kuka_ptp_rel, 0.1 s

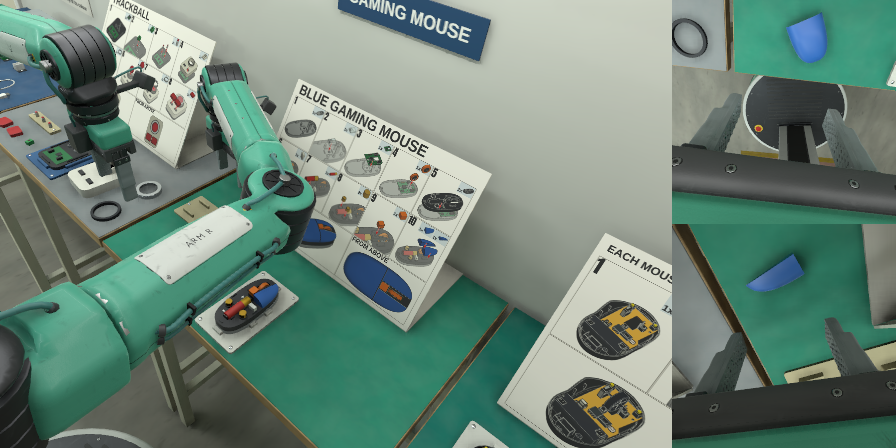R joints 80 1 -80 59 -104 94 -106, 686 57 845, -1 -1 -100, -30 -95 2, 74. L joints 94 28 -80 123 -80 98 -96, 420 55 982, 0 -1 -100, -20 -98 1, 77. Torso joints 545. Camera 76 -563 1478, 65 37 -67, 55 -83 7

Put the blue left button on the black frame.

R: PTP_REL {A1 0.15, A2 -0.66, A3 -0.10, A4 -2.45, A5 -0.01, A6 -0.48, A7 -1.71}
